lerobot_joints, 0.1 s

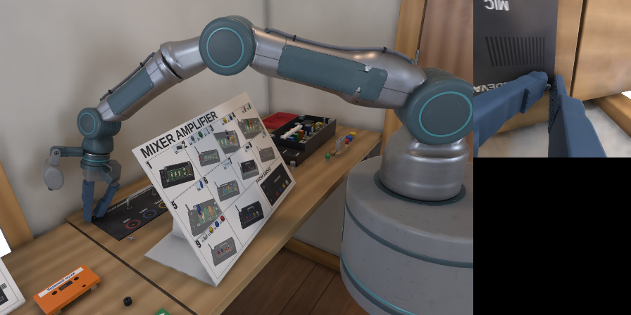R joints -27 66 56 20 47 31, 702 412 816, 9 32 -94, 26 91 33, 9. Torso joints 160. Base. Camera -46 691 1282, 58 -69 -43, -78 -62 -7
{"j1.pos": -27.1, "j2.pos": 65.9, "j3.pos": 55.6, "j4.pos": 19.7, "j5.pos": 46.7, "j6.pos": 30.6, "grip.pos": 10, "t1.pos": 159.8, "forward.pos": 0.0, "left.pos": 0.0, "turn_left.pos": 0.0}

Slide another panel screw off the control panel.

{"j1.pos": -27.1, "j2.pos": 66.2, "j3.pos": 55.4, "j4.pos": 19.7, "j5.pos": 46.7, "j6.pos": 30.7, "grip.pos": 11, "t1.pos": 159.7, "forward.pos": 0.0, "left.pos": 0.0, "turn_left.pos": 0.0}
